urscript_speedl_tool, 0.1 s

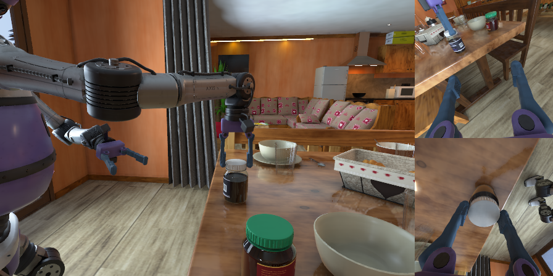R 81 201 631, 0 100 0, -100 0 6, 58. L -244 231 696, 77 31 -56, -59 0 -81, 100. Camera 317, 0 21 98, 100 0 0

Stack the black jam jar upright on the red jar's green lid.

speedl(in_tool([0.002, -0.005, -0.065, 0.00, 0.00, 0.00]), a=5) # right
rq_move(132) # right
speedl(in_tool([0.000, 0.000, 0.000, 0.00, 0.00, 0.00]), a=5) # left
rq_move(0) # left
